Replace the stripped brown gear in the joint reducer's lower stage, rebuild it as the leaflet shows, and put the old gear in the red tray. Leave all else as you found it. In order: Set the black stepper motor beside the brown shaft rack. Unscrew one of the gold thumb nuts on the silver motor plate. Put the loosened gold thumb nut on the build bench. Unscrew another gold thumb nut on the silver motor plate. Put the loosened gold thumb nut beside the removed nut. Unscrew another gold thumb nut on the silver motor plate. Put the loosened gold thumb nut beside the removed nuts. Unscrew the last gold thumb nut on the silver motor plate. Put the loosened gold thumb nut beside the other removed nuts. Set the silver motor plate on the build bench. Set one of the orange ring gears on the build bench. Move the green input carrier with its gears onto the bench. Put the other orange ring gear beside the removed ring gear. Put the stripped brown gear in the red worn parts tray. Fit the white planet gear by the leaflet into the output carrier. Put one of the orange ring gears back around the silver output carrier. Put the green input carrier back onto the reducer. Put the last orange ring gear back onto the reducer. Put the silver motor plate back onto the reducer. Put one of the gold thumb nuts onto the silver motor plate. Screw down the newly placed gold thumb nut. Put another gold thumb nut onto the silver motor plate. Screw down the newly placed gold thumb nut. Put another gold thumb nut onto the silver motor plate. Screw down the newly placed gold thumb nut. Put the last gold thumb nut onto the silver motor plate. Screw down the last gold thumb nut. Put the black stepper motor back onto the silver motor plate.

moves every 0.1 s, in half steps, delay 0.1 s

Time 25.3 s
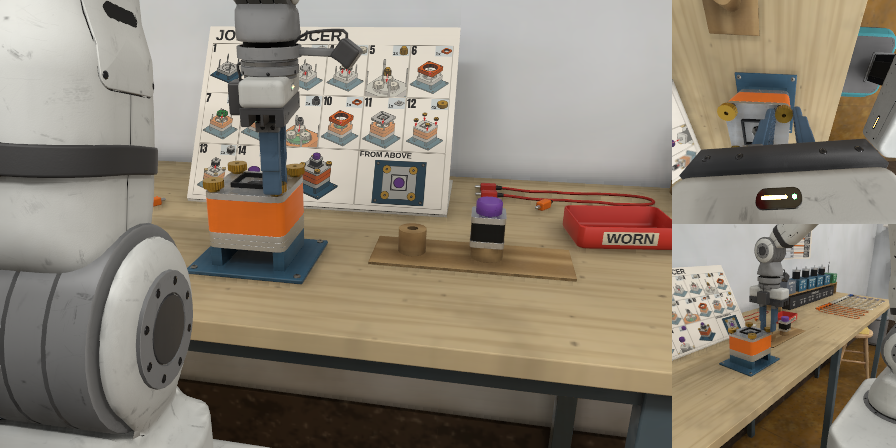C520 R480558428500600501496501400024e465447352

R500500500500426500500
R500500500500426500500
R500500500500428500500
R500500500500428500500
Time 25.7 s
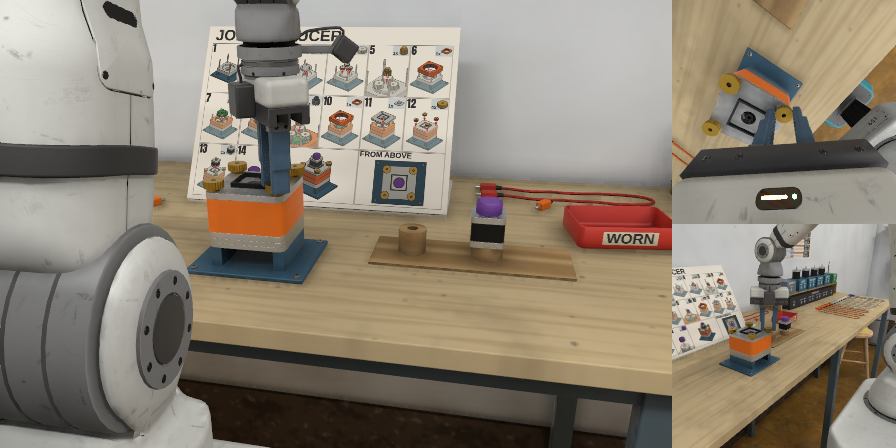C520 R480558428499600501546501411024e465447352

R500500500500442500500
R500500500500468500500
hold
hold
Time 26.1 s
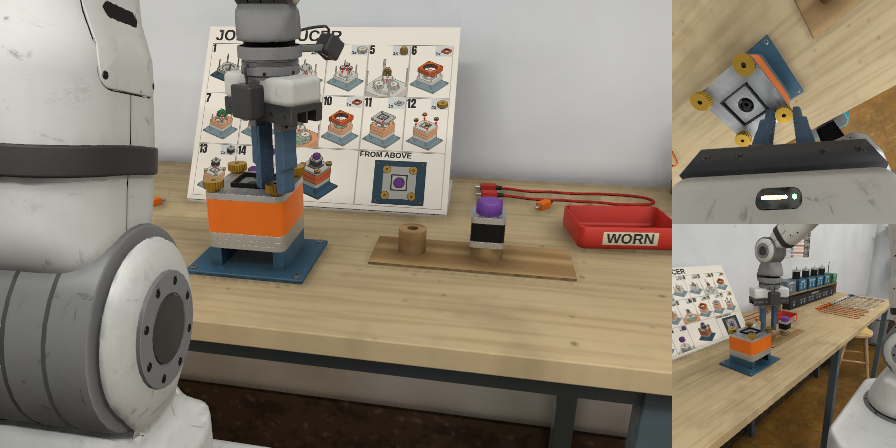C520 R481558428499600501573501431024e465447352

hold
hold
R500498500
hold
hold
R500500500
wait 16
R500500500500500500515
R500500500500500500514
hold
hold
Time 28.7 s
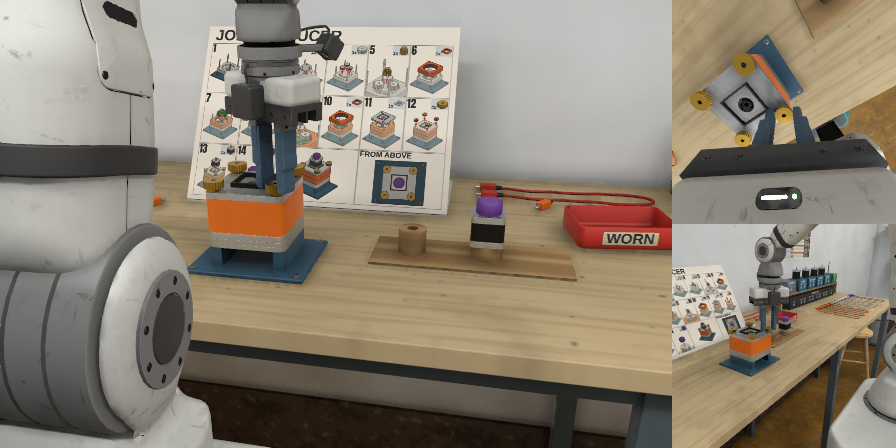C520 R481558428499600501573501431028e465447352

hold
hold
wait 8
R500500500500512500500
R500500500500536500500
